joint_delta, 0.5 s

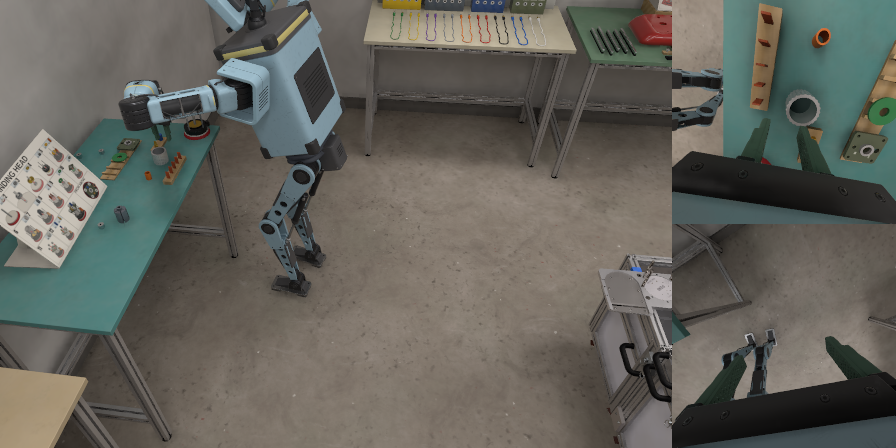R joints -11 117 19 135 98 -64 54, 330 -332 992, -1 1 -100, 0 -100 -1, 110. L joints 115 52 -110 116 -93 74 -16, 425 243 931, 0 -1 -100, 98 17 -1, 38. Torso joints 467. Base. Camera -827 1626 2107, 25 -67 -70, -94 -34 -2

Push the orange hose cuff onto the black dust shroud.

R496502500499499502500500 L459629478444464462164500 T501
